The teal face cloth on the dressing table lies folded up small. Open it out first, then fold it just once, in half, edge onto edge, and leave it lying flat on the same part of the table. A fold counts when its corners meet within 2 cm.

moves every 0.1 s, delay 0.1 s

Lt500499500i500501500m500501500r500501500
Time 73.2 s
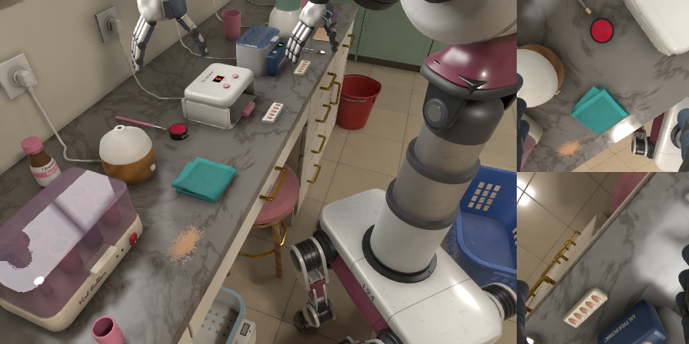C544 R545622511500600500408500460126t500425645i523574647m500574647r477574647e598510486 L455591439500600500592500540126t500576645i523426647m500426647r477426647e506472429

L502504494500504500500t500491500i500509500m500509500r500509500
L506510485500509500500t500488500i500512500m500512500r500512500
L509514479500512500500t500489500i500511500m500511500r500511500
L509515477500514500500t500491500i500511500m500511500r500511500
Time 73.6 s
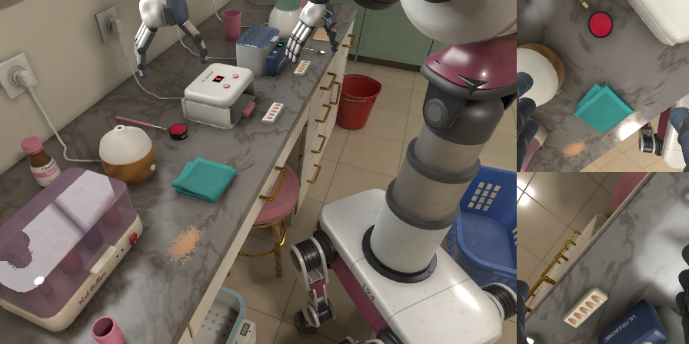C544 R545622511500600500408500460126t500425645i523574647m500574647r477574647e598510486 L457595433500600500596500529110t500565645i523437647m500437647r477437647e502471425

L510516478500514500500t500493500i500511500m500511500r500511500
L510516478500514500500t500494500i500511500m500511500r500511500
L509515477500514500500t500494500i500511500m500511500r500511500
L509515478500513500500t500493500i500511500m500511500r500511500
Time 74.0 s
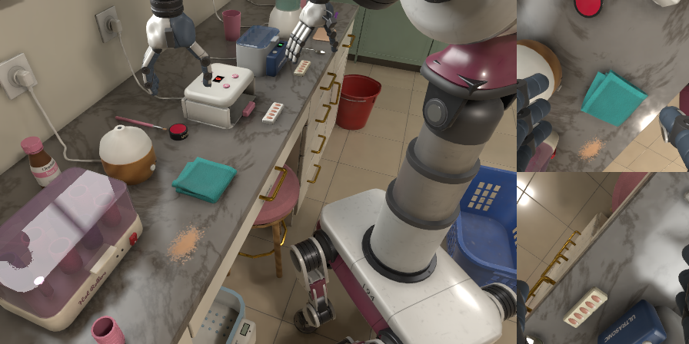C544 R545622511500600500408500460126t500425645i523574647m500574647r477574647e598510486 L461601425500600500599500511093t500559646i523448647m500448647r477448647e496471420

L509516479500513500500t500492499i500511500m500511500r500511500
L509517479499514500500t500491499i500511500m500511500r500511500
L508518480499512500500t500490500i500512500m500512500r500512500
L508517482500510500500t500490500i500511500m500511500r500511500
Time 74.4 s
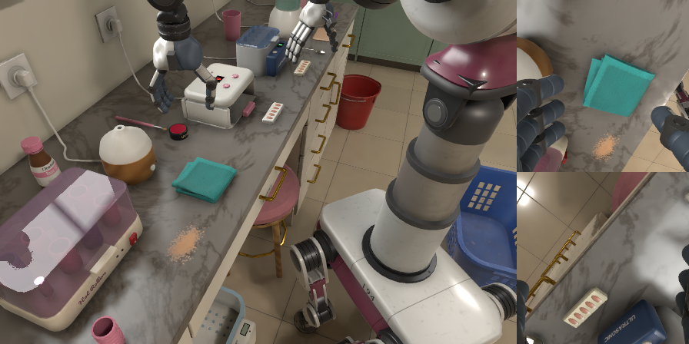C544 R545622511500600500408500460126t500425645i523574647m500574647r477574647e598510486 L465608416500600500600500491072t500551645i523461647m500461647r477461647e488473412

L507517484500509500500t500490500i500505500m500505500r500505500
L507517485500509500500t500490500i500504500m500504500r500504500
L506518485500509500500t500489500
L506518485500509500500t500499500
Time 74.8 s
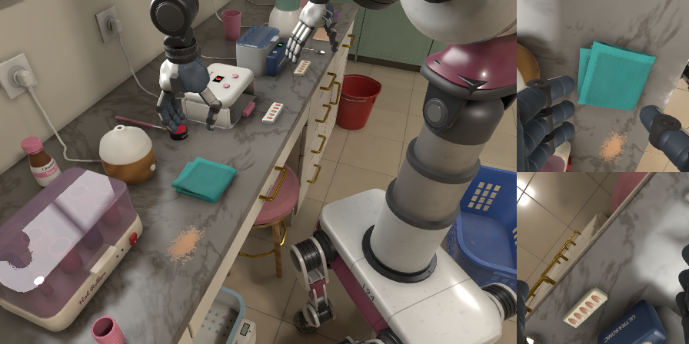C544 R545622511500600500408500460126t500425645i523574647m500574647r477574647e598510486 L468616408500600500597500475053t500539645i523469647m500469647r477469647e478479404

L506519485500509500500t500492499i500506499m500506499r500506499
L506519486500509500500t500496500i500501500m500501500r500501500
L504513490500506500500t500493499i500503499m500503499r500503499
L502505495t500487497i500505499m500505499r500505499
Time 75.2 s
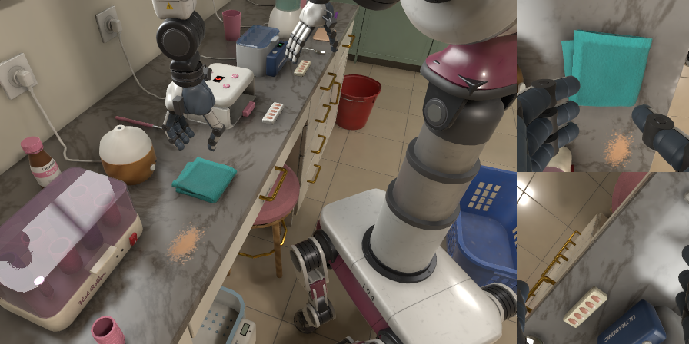C544 R545622511500600500408500460126t500425645i523574647m500574647r477574647e598510486 L471623403500600500593500464045t500534645i523472647m500472647r477472647e473485401

L501501499500501500500t500498500i500498500m500498500r500498500
hold
Lt500501502i500500501m500500501r500500501
L500511500t500498500
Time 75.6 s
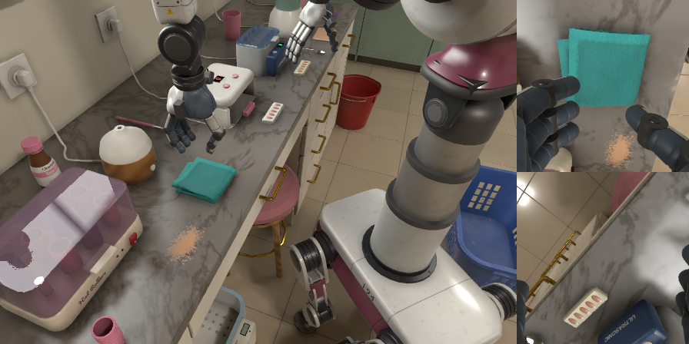C544 R545622511500600500408500460126t500425645i523574647m500574647r477574647e598510486 L471624402500600500593500463041t500530645i523471647m500471647r477471647e471486400

L501529501t500490498i500506499m500506499r500506499
L501540502t500496499i500502499m500502499r500502499
L501543502t500490498i500505499m500505499r500505499
L502535501t500502501i500500501m500500501r500500501
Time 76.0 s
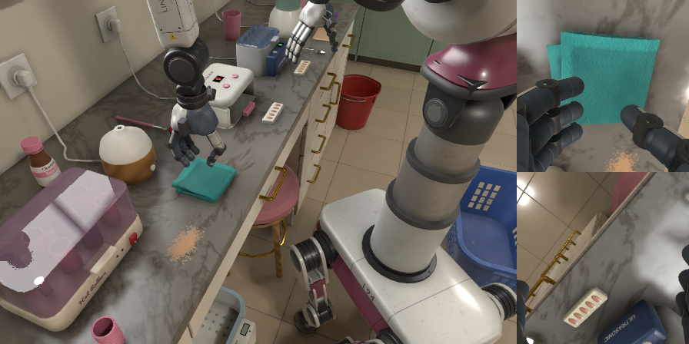C544 R545622511500600500408500460126t500425645i523574647m500574647r477574647e598510486 L471639403500600500593500463031t500524644i523476646m500476646r477476646e465501402

L501523500i500499501m500499501r500499501
L500514500
L500510500i500499500m500499500r500499500
L500509500
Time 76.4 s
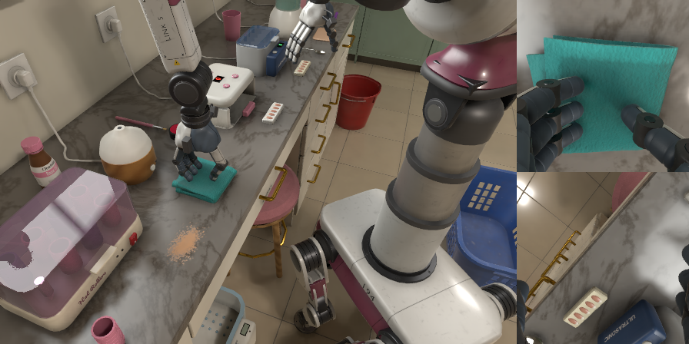C544 R545622511500600500408500460126t500425645i523574647m500574647r477574647e598510486 L471647403500600500593500463033t500526645i523475647m500475647r477475647e463509402

L500509500
L500508500t500501500
hold
Lt500502500
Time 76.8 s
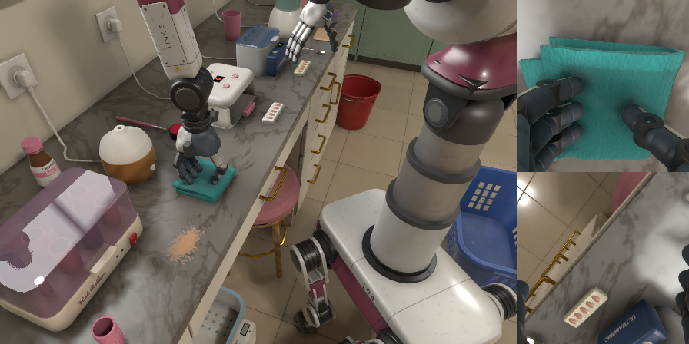C544 R545622510500600500408500460126t500425645i523574647m500574647r477574647e598510486 L471649403500600500593501463032t500526645i523475646m500476646r477476646e463512402

hold
Lt500502501m500498501
L500503502t500502501r500499501
L499501505i500499501
L498500510r500498501
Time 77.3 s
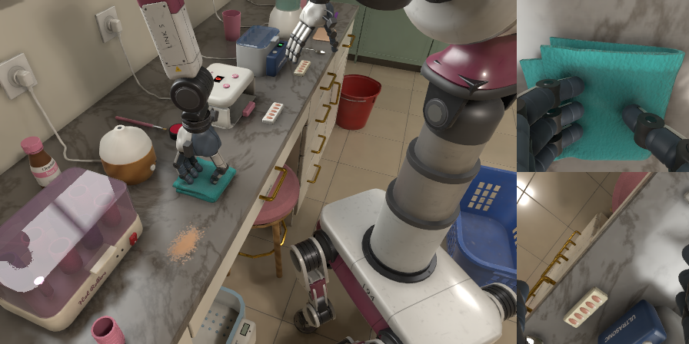C544 R545622510500600500408500460126t500425645i523574647m500574647r477574647e598510486 L471649404500600500593501463032t500526645i523476646m500476646r477476646e463511403

L497500514500499499500t500502501i500498501m500497501
L496501518t500502501
L495501521500499500500
L494501522500499500500m500496501
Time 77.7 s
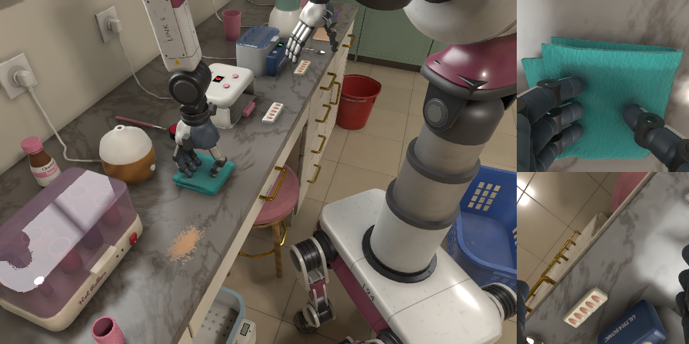C544 R545622510500600500408500460126t500425645i523574647m500574647r477574647e598510486 L470648410500600500593500464033t500527645i523476647m500476647r477476647e466510409

L495501523500499500500i500497500r500497500
L494501523500498500500
L494501523
L495501522500499500500
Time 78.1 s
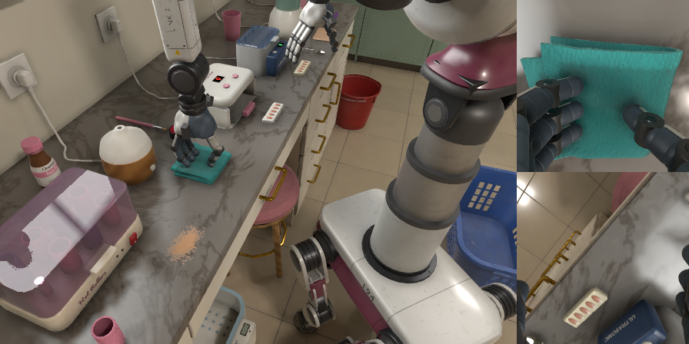C544 R545622510500600500408500460126t500425645i523574647m500574647r477574647e598510486 L468648418500600500594500466033t500527645i523475646m500475647r477475646e469510415

L495501521500499500500t500502500
L496501518m500496500r500498501
L497501513i500498501
L498495507
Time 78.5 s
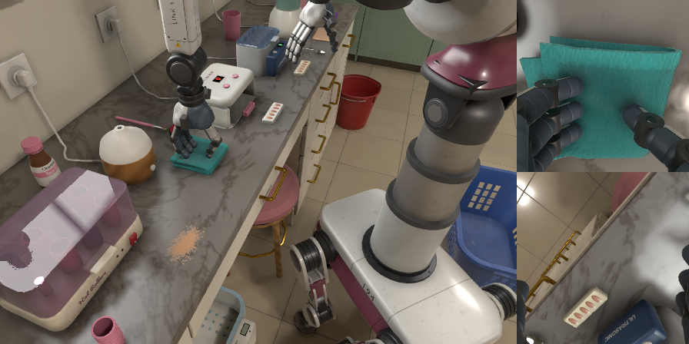C544 R545622511500600500408500460126t500425645i523574647m500574647r477574647e598510486 L466648427500600500595500467034t500526645i523475646m500475646r477474647e473511422

L499485503
L494480503499499498500
L486482505498498495500t500501500i500501500m500501500r500501500
L477489508497498492500t500499500m500503500
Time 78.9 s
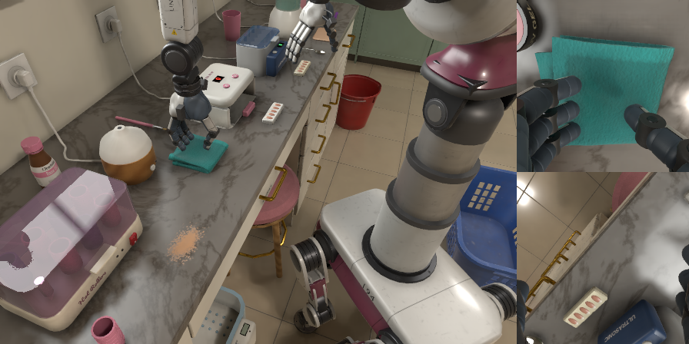C544 R545622510500600500408500460126t500425645i523574647m500574647r477574647e598510486 L464642428502600499595498468038t500528645i523473647m500472647r477473647e475506423

L470496509497498489500
L476499507497499491500
L489499503
hold
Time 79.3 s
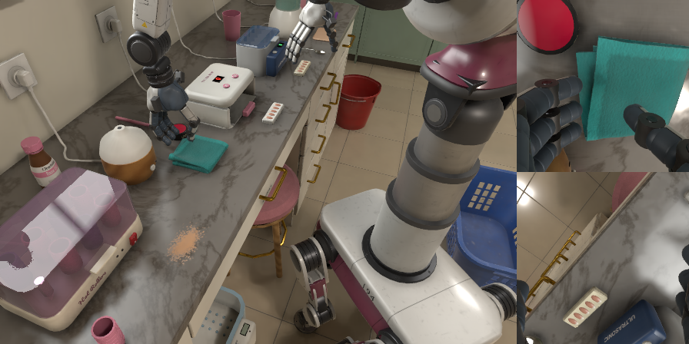C544 R545622511500600500408500460126t500425645i523574647m500574647r477574647e598510486 L454640431515599495594484471035t500527645i523474647m500475647r477474647e475509424

L500500500
hold
L499505499
L500511498
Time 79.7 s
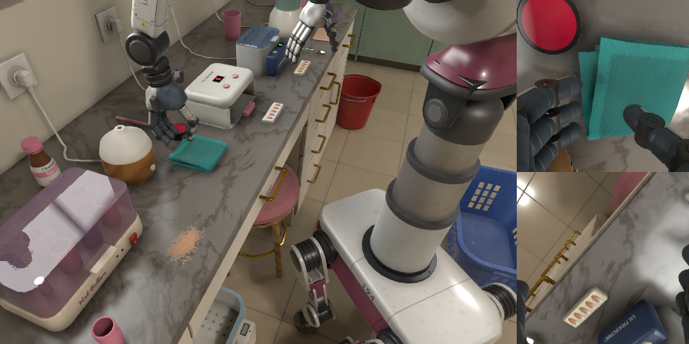C544 R545622511500600500408500460126t500425645i523574647m500574647r477574647e598510486 L454640431515599495594485470035t500527645i523474647m500475647r477474647e475509424

L500514498
L499512499
L499509500
L500507500
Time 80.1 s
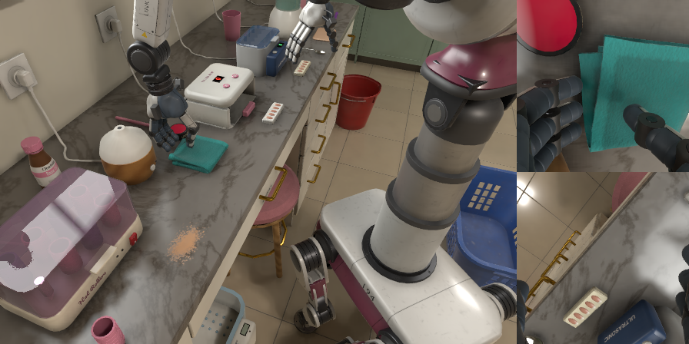C544 R545622511500600500408500460126t500425645i523574647m500574647r477574647e598510486 L454645430515599495594484470035t500527645i523474647m500475647r477474647e474514424

L500506500
L500506500
L500504500
hold
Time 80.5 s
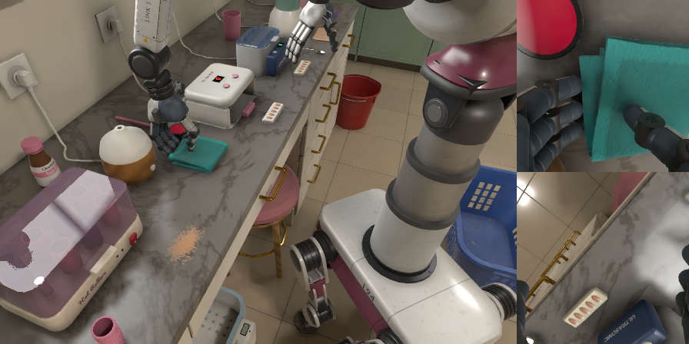C544 R545622511500600500408500460126t500425645i523574647m500574647r477574647e598510486 L454648430515599495594485470035t500527645i523474647m500475647r477474647e473517424

hold
L501500500t500495500i500506500m500505500r500506500
L502501499t500488500i500513500m500512500r500513500
L502500499t500488500i500513500m500512500r500513500
L502500499t500496500i500502499m500502500r500502499
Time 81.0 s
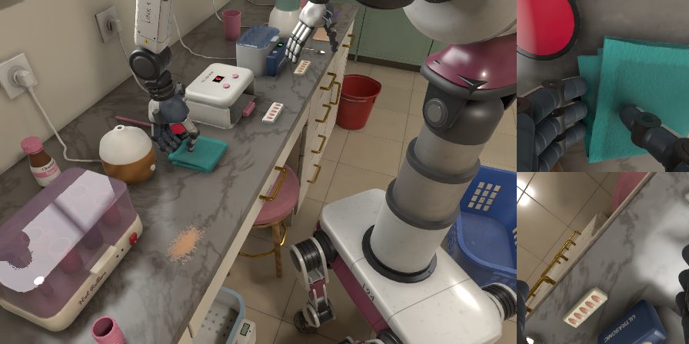C544 R545622511500600500408500460126t500425645i523574647m500574647r477574647e598510486 L454648430515599495594485470019t500520645i523483647m500483647r477483647e473516424

L502500500t500494498i500504498m500503499r500504498
L503500500t500494498i500504499m500503499r500504499
hold
L502500499r500503500
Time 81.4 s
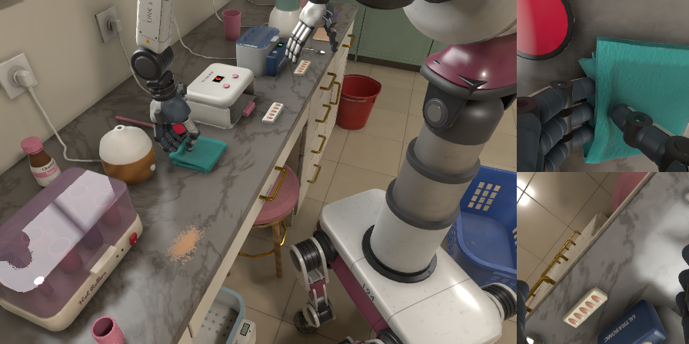C544 R545622511500600500408500460126t500425645i523574647m500574647r477574647e598510486 L455648430515599495594485470011t500514644i523487646m500486646r477487646e473516424

hold
Lr500501500
Lm500501500
hold
Lt500498500i500501500
L501496500m500501500
L502492499r500501500e503492502
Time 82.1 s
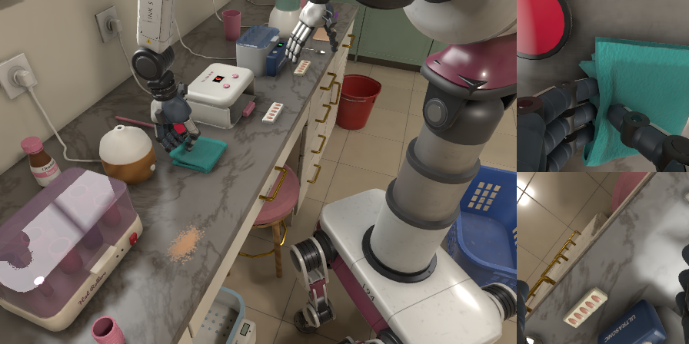C544 R545622511500600500408500460126t500425645i523574647m500574647r477574647e598510486 L456648430515599495594485471008t500513644i523489646m500487646r477489646e474515424

L503489499501499501500i500501500m500502500e503488501
L503488499501500504500i500502500e503485500
L505488499502500507500t500498500r500501500e503481498
L506488499503500509500t500498499
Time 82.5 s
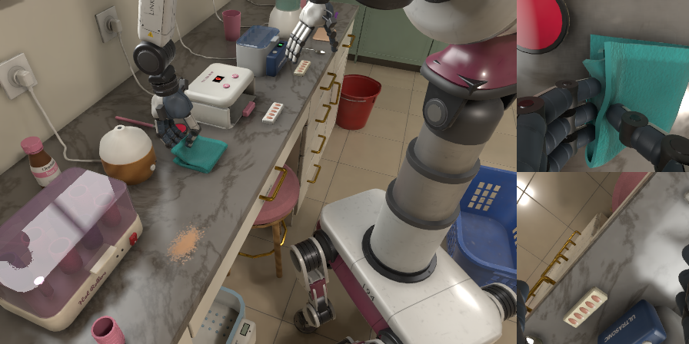C544 R545622511500600500408500460126t500425645i523574647m500574647r477574647e598510486 L457644429512599496595487471007t500512644i523489646m500488646r477490646e474511424

L504492499502500506500m500502499r500502499
Lt500498499
L500500500
Lr500501500
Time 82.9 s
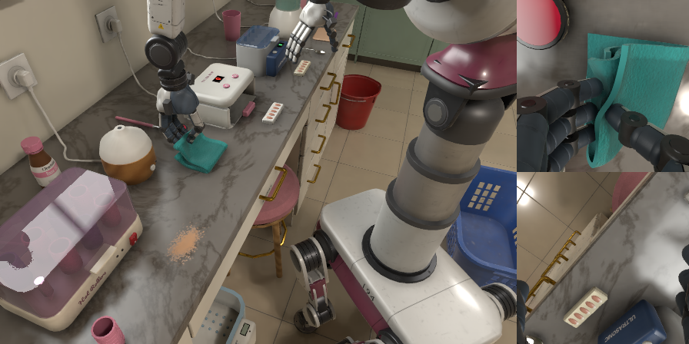C544 R545622511500600500408500460126t500425645i523574647m500574647r477574647e598510486 L458640429504600499596496471005t500511644i523491646m500488646r477491646e475505423

Lm500502500
hold
Li500501499
L499501500
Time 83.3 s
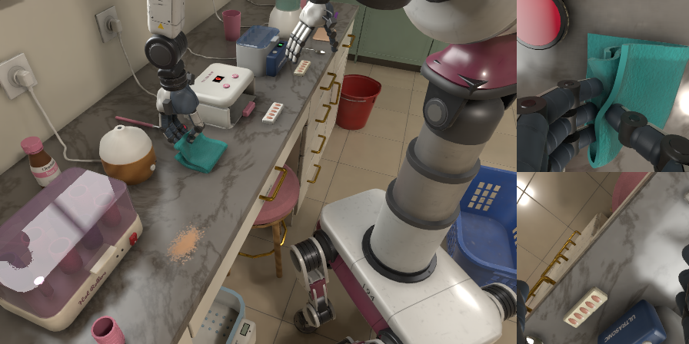C544 R545622511500600500408500460126t500425645i523574647m500574647r477574647e598510486 L458640429504600499595496471005t500511644i523491646m500488647r477491646e475505423

L496504501499500498500
L491509503498500495500
L489512503498500493500
L490512503498500494500
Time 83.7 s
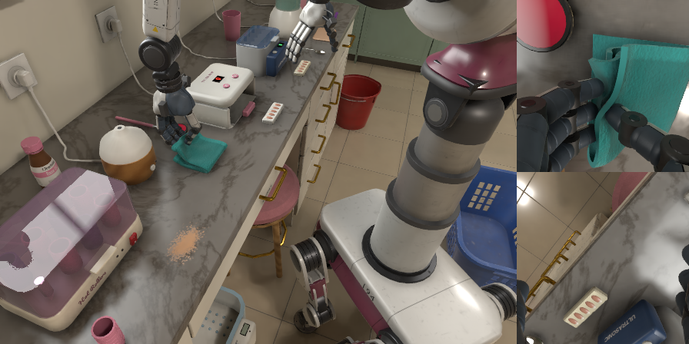C544 R545622511500600500408500460126t500425645i523574647m500574647r477574647e598510486 L455644430510599497595489471005t500511644i523492645m500488647r477491646e475511424

L494511502499500496500
L498510501
L500506500
hold
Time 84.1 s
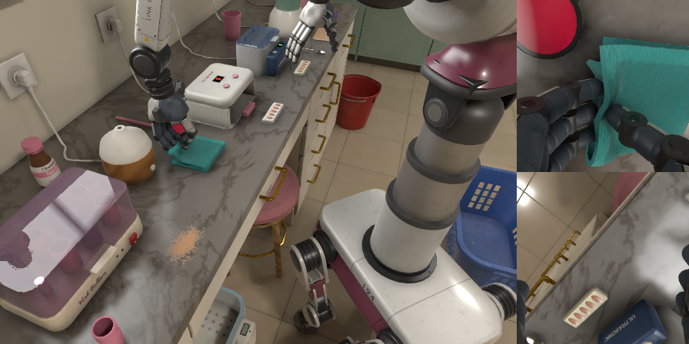C544 R545622511500600500408500460126t500425645i523574647m500574647r477574647e598510486 L454648430514599496595486471005t500511644i523492645m500488647r477491646e474516424

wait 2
Lt500502501i500497501m500499500r500497501
Lt500509501i500490501m500492500r500490501
Lt500514501i500485501m500487500r500485501
Lt500515501i500486501m500488500r500486500
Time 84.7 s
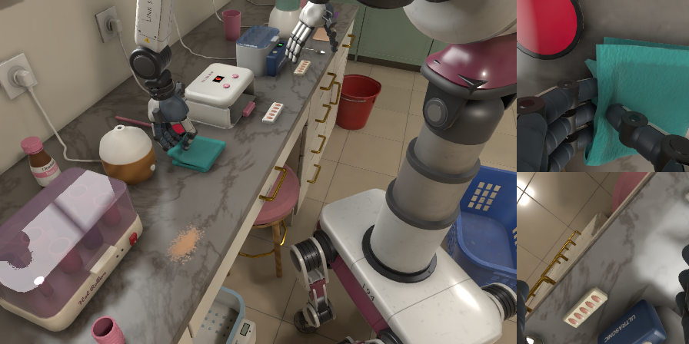C544 R545622511500600500408500460126t500425645i523574647m500574647r477574647e598510486 L454648430514599496595486471008t500513644i523489646m500487647r477489646e474516424

Lt500512500i500491500
Lt500506500
Lt500502500
hold
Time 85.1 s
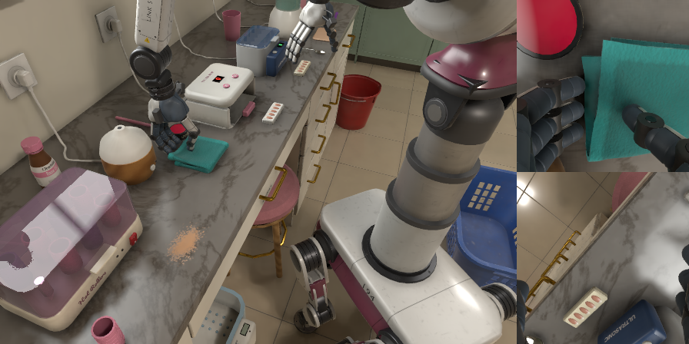C544 R545622511500600500408500460126t500425645i523574647m500574647r477574647e598510486 L454648430514599496595486471034t500527645i523475646m500475647r477475646e474516424

hold
L499500500
hold
L500499500
L500498500
L499496500
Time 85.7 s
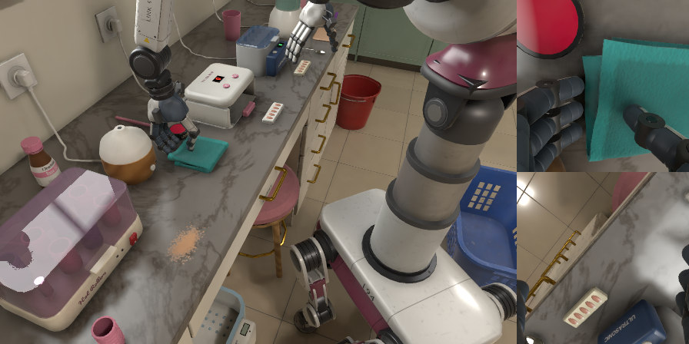C544 R545622511500600500408500460126t500425645i523574647m500574647r477574647e598510486 L454647430514599496595486471034t500527645i523475646m500475647r477475646e474516424

L499492500
L499487501
L499485501
L499485501
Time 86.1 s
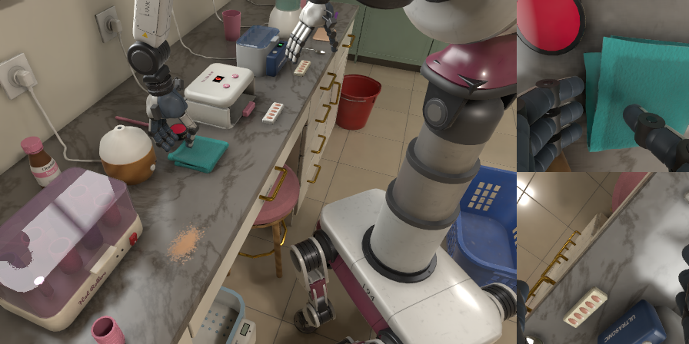C544 R545622511500600500408500460126t500425645i523574647m500574647r477574647e598510486 L453643431513599496595486471034t500527645i523475646m500475647r477475646e474511424

L498491500
L499497500
hold
hold
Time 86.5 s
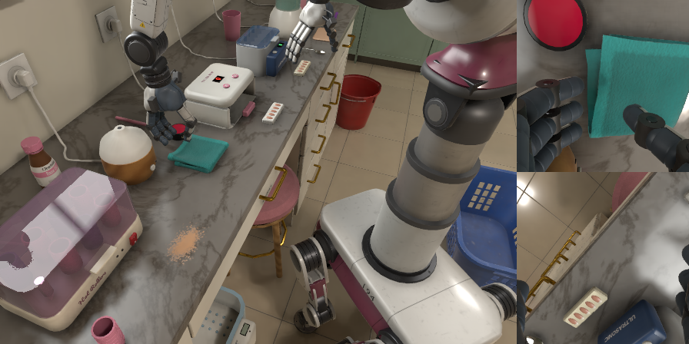C544 R545622511500600500408500460126t500425645i523574647m500574647r477574647e598510486 L453640431513599496595486471034t500527645i523475646m500475647r477475646e475509424

L503509499
L505517499499500499500
L503516499
L501511500500500499500
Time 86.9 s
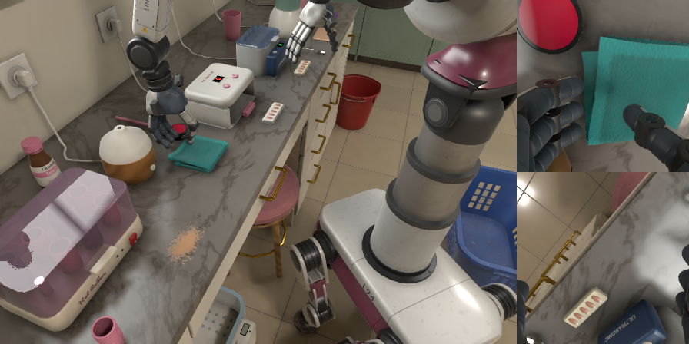C544 R545622510500600500408500460126t500425645i523574647m500574647r477574647e598510486 L454644430514599495594485471034t500527645i523475646m500475647r477475646e474514425

L500508500
L500507500
hold
L500501500
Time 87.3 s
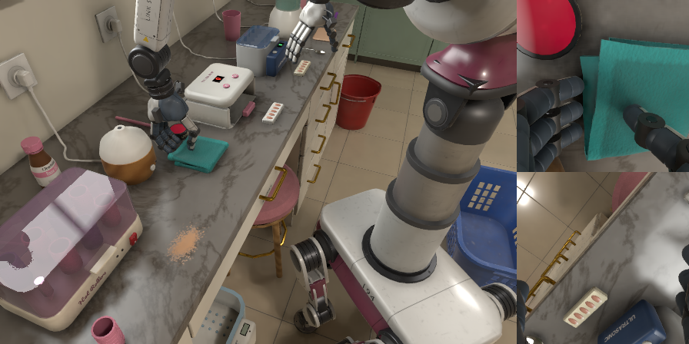C544 R545622510500600500408500460126t500425645i523574647m500574647r477574647e598510486 L454648430515599495594484471034t500527645i523475646m500475647r477475646e474517425

hold
hold
L501500500t500492500i500508500m500509500r500508500
Lt500488500i500512500m500512500r500512500
L502500499t500488500i500512500m500512500r500512500
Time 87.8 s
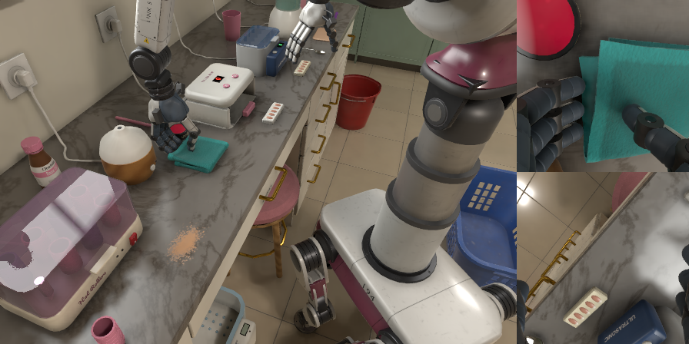C544 R545622511500600500408500460126t500425645i523574647m500574647r477574647e598510486 L454648430515599495594484471028t500524645i523478647m500478647r477478647e474516424

L502500499t500498500i500501500m500502500r500501500
Lt500495498i500502499m500503499r500502499
L501500500t500495498i500502499m500503499r500502499
L502500500
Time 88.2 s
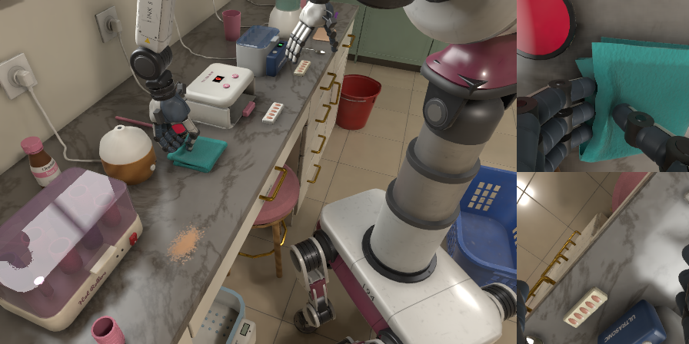C544 R545622511500600500408500460126t500425645i523574647m500574647r477574647e598510486 L455648430515599495594484471014t500517644i523485646m500485647r477484646e474516424

L502500500
hold
hold
hold
L501496499
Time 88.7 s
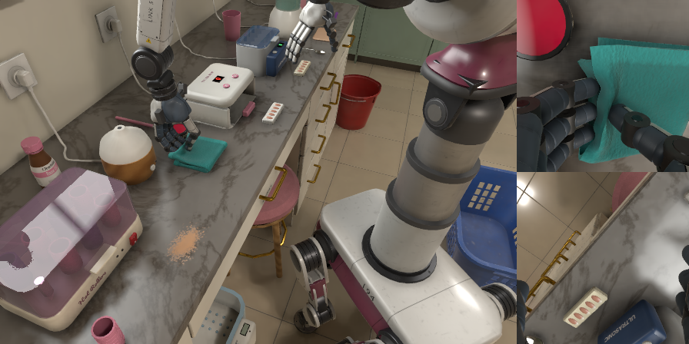C544 R545622511500600500408500460126t500425645i523574647m500574647r477574647e598510486 L455648430515599495594484471008t500514644i523487646m500488646r477487646e474516424

L502492499
L503489499501500502500
L504488499501500504500
L505488498502500507500
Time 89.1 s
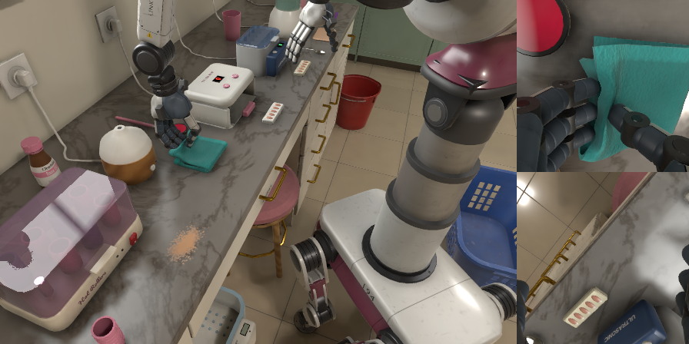C544 R545622511500600500408500460126t500425645i523574647m500574647r477574647e598510486 L457644429512599496595487471008t500513643i523487646m500488646r477487646e474511424

L506489498503500509500
L504493498502500506500
L502497500
hold
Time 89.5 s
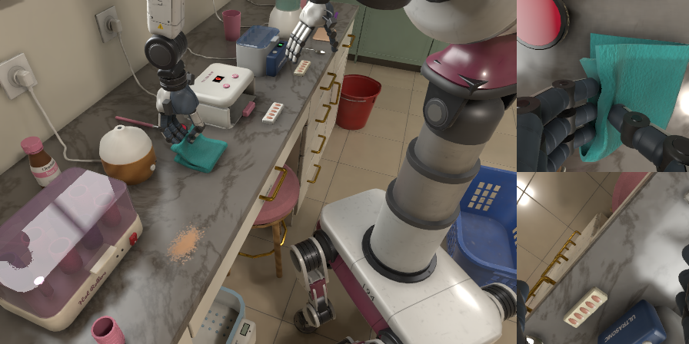C544 R545622510500600500408500460126t500425645i523574647m500574647r477574647e598510486 L458640429503600499595496470007t500513643i523487646m500488646r477487646e475505423

hold
hold
hold
L509493497501500504500
L518485495502501508500
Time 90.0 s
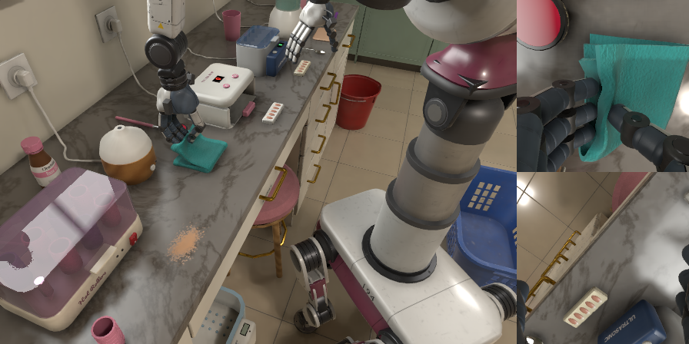C544 R545622510500600500408500460126t500425645i523574647m500574647r477574647e598510486 L458640429504600499595496470007t500513643i523487646m500488646r477487646e475505423

L525480492503501509500
L527481490503501509500
L528486488503502508500
L530491488503502508500
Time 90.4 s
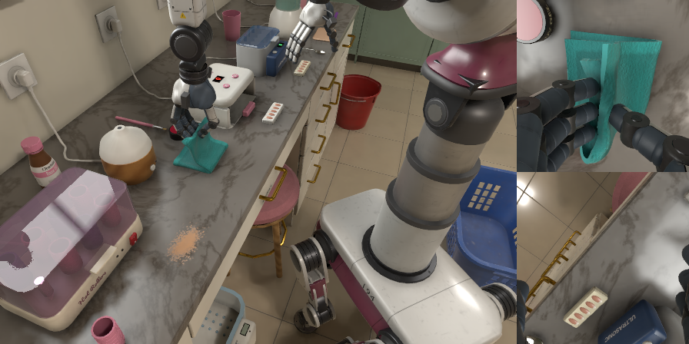C544 R545622510500600500408500460126t500425645i523574647m500574647r477574647e598510486 L467633426491600503595510469007t500513643i523487646m500488646r477487646e477496420

L531497487503501509500
L531501487503501509500
L530507488503501508500
L529512488503501508500
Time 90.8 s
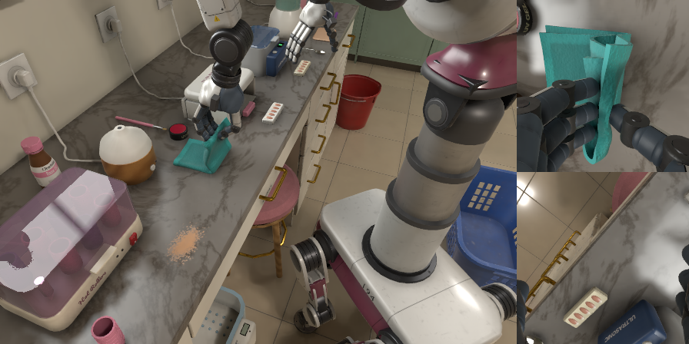C544 R545622510500600500408500460126t500425645i523574647m500574647r477574647e598510486 L482631420477597508591525468007t500513643i523487646m500488646r477487646e474500418

L527517489503501509500
L523520490503502509500e499552515
L519523492503502508500e501552514
L514524494503501507500e507550514
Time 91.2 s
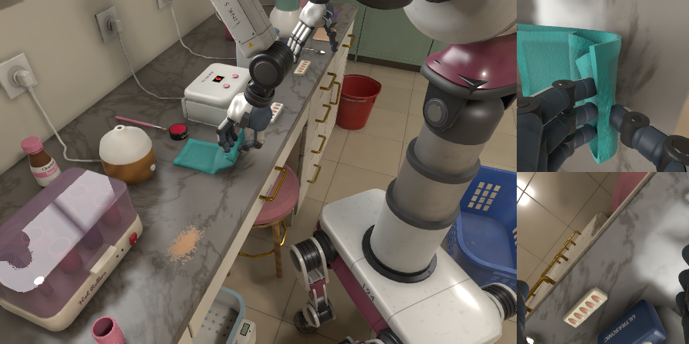C544 R545622511500600500408500460126t500425645i523574647m500574647r477574647e598510486 L493639416465593513587538467007t500513643i523487646m500488646r477487646e473521425

L511523496503501505500
L508519497502501504500
L503511498
hold
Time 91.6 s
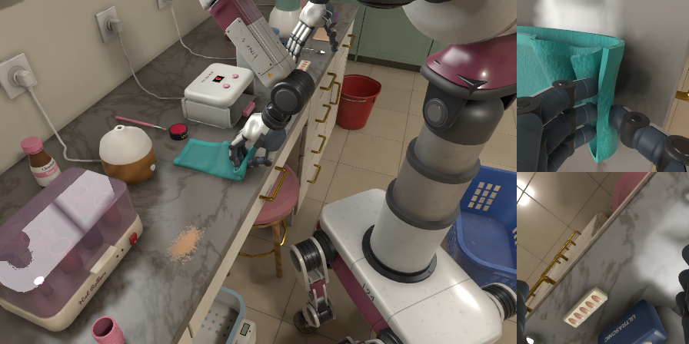C544 R545622511500600500408500460126t500425645i523574647m500574647r477574647e598510486 L497648414458589516583545467007t500513643i523487646m500488646r477487646e477534429

L500500500
L500500500
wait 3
L501499500t500502500i500498500m500498500r500498500
Lt500507502i500494501m500493501r500494501
